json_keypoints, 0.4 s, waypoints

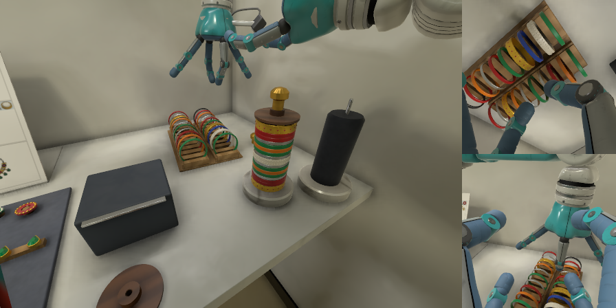R 434 214 1106, 16 99 0, 70 -12 -71, 79, tips 0 -47 123, 46 0 123, 0 46 123, -46 0 123. L 500 333 995, -6 3 -100, -44 -90 0, 18, tips 0 16 123, 92 0 113, 0 -16 123, -95 0 110. Base. Head 34 31. Camera 151 51 1064, 70 48 -52, 56 -83 0
{"right": {"points": [414.4, 95.6, 1106.0, 399.2, 219.8, 1140.7, 468.3, 208.3, 1070.8], "thumb": [0.0, -46.5, 123.0], "index": [45.8, 0.0, 123.2], "middle": [0.0, 45.8, 123.2], "ring": [-45.8, 0.0, 123.2]}, "left": {"points": [508.0, 329.1, 1114.4, 492.1, 316.2, 994.7, 508.7, 350.0, 994.8], "thumb": [0.0, 15.6, 123.0], "index": [91.7, 0.0, 112.5], "middle": [0.0, -15.5, 123.1], "ring": [-94.9, 0.0, 109.8]}, "base": [0.0, 0.0, 0.000], "head": [0.599, 0.549]}

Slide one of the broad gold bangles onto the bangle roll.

{"right": {"points": [414.2, 95.7, 1106.1, 398.9, 219.9, 1140.8, 467.9, 208.5, 1071.0], "thumb": [0.0, -46.7, 123.3], "index": [46.1, 0.0, 123.2], "middle": [0.0, 46.1, 123.2], "ring": [-46.1, 0.0, 123.2]}, "left": {"points": [528.6, 346.5, 1030.6, 508.6, 336.1, 911.2, 529.3, 368.1, 911.0], "thumb": [0.0, 15.7, 123.0], "index": [95.9, 0.0, 108.6], "middle": [0.0, -16.2, 122.6], "ring": [-96.4, 0.0, 108.4]}, "base": [0.5, 0.0, 0.001]}
